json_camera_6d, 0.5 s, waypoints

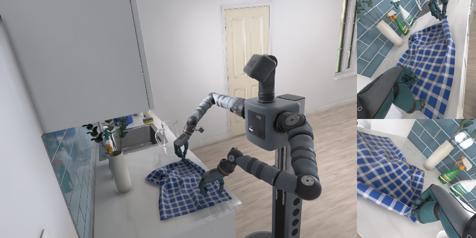R 26 225 1273, 9 95 30, -83 24 -50, 0, tips 15 38 125, 22 51 126, 1 50 126, -13 46 122, -28 49 109. L 156 327 961, 10 94 33, 92 4 -38, 48, tips 15 -15 124, 21 -78 126, 4 -78 126, -12 -79 121, -28 -81 109. Camera 673, -13 -94 -32
{"right": {"position": [0.026, 0.225, 1.273], "rotation": [0.548, 0.210, -0.810, -0.832, 0.235, -0.502], "gripper": 0.000, "thumb": [0.015, 0.038, 0.125], "index": [0.022, 0.051, 0.126], "middle": [0.001, 0.050, 0.126], "ring": [-0.013, 0.046, 0.122], "little": [-0.028, 0.049, 0.109]}, "left": {"position": [0.156, 0.327, 0.961], "rotation": [0.372, -0.346, 0.861, 0.922, 0.035, -0.385], "gripper": 0.048, "thumb": [0.015, -0.015, 0.124], "index": [0.021, -0.078, 0.126], "middle": [0.004, -0.078, 0.126], "ring": [-0.012, -0.079, 0.121], "little": [-0.028, -0.081, 0.109]}}

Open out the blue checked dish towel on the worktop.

{"right": {"position": [0.025, 0.225, 1.273], "rotation": [0.548, 0.210, -0.810, -0.832, 0.236, -0.502], "gripper": 0.000, "thumb": [0.020, 0.075, 0.105], "index": [0.019, 0.030, 0.115], "middle": [0.005, 0.040, 0.119], "ring": [-0.013, 0.047, 0.122], "little": [-0.028, 0.049, 0.109]}, "left": {"position": [0.181, 0.323, 0.967], "rotation": [0.371, -0.347, 0.861, 0.924, 0.046, -0.380], "gripper": 0.048, "thumb": [0.015, -0.015, 0.124], "index": [0.021, -0.078, 0.126], "middle": [0.004, -0.078, 0.126], "ring": [-0.013, -0.078, 0.122], "little": [-0.028, -0.081, 0.109]}}
